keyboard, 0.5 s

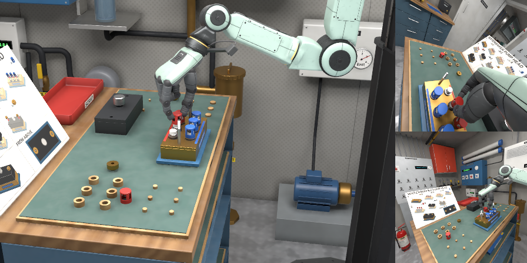R -50 606 1399, -1 100 -1, -84 -2 -54, 10, tips 19 36 148, 21 76 150, 8 54 76, -13 51 67. Base. Camera 720, 0 43 90, 100 -1 0

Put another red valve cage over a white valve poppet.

> d1 f12 x10
